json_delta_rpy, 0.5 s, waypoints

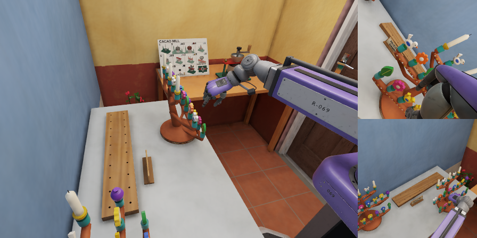R 321 -511 1025, 9 -30 -95, 100 7 7, 20, tips 15 20 122, 15 76 123, 7 35 84, -8 31 75, -18 31 68. Base. Camera 606 158 1468, -17 -78 -60, -98 19 4

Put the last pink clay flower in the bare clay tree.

{"arm": {"position": {"x": -20.8, "y": -1.0, "z": 78.2}, "rotation": {"roll": 0.1, "pitch": 0.2, "yaw": 0.0}, "thumb": {"thumb_x": -0.2, "thumb_y": -0.3, "thumb_z": 0.0}, "index": {"index_x": -0.1, "index_y": -0.8, "index_z": 0.0}, "middle": {"middle_x": -0.6, "middle_y": 1.0, "middle_z": 2.1}, "ring": {"ring_x": 0.0, "ring_y": 0.7, "ring_z": 2.0}, "little": {"little_x": -0.2, "little_y": 1.8, "little_z": 3.1}}, "base": {"forward": 0.1, "left": 0.1, "turn_left": 0.0}}
